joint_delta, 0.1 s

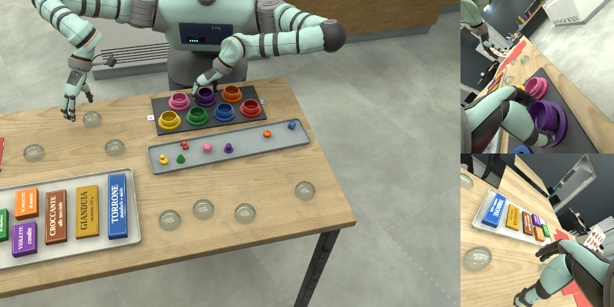R joints 135 94 -97 111 -130 94 -137, 595 -340 931, 0 0 -100, 90 -43 0, 71, tips 13 -3 105, 18 81 106, 4 81 105. L joints 124 63 -88 138 88 -55 63, 410 7 830, 0 0 -100, -42 91 0, 46, tips 13 -8 105, 18 -68 105, 4 -67 105. Torso joints 73. Base. Camera 1514 69 1822, -65 2 -76, -1 100 3

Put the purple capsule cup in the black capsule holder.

R500500500499500500500500i500500500m500500500 L495498499500491500503485t500491499i500505500m500503500
